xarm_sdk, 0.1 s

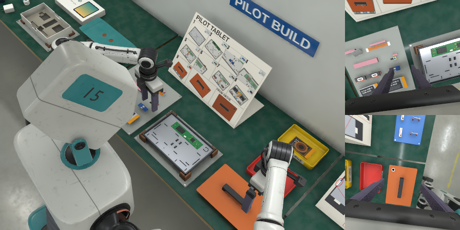R 502 -301 165, 0 0 -100, -99 -12 0, 128. L 471 278 68, 1 0 -100, -2 -100 0, 60. Base. Camera -70 -549 1313, 37 47 -80, 80 -60 3
right.set_servo_cartesian([501.7, -300.8, 165.3, 179.9, -0.1, -83.3])
right.set_gripper_position(850)
left.set_servo_cartesian([470.9, 277.9, 68.5, 179.9, -0.4, -1.1])
left.set_gripper_position(401)
base.move(0.0, 0.0, 0.0)

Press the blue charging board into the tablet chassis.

right.set_servo_cartesian([501.8, -300.8, 165.3, 179.9, -0.3, -83.2])
left.set_servo_cartesian([464.4, 305.1, 54.2, 180.0, -0.3, 7.3])
base.move(-0.1, 0.0, 0.0)
